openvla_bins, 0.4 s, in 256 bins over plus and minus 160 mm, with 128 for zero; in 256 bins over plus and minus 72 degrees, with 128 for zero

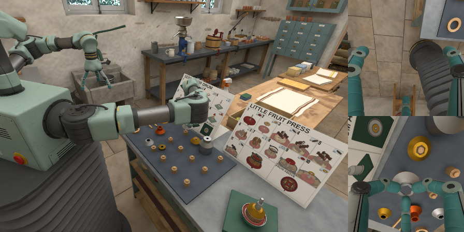R 79 49 1008, -3 83 56, -76 34 -55, 22, tips 0 -19 132, 17 10 132, -16 9 132. L -448 -184 1018, -4 84 55, 96 19 -21, 142, tips 0 82 147, 71 -41 147, -71 -41 147. Base. Camera 1550, 4 -83 -55

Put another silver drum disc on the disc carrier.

159 148 62 128 125 126 13 128 128 128 128 128 128 128 128 128 128 128 128 128 128 128 255 128 128 128 128 128 128 128 128 128 128 128 128
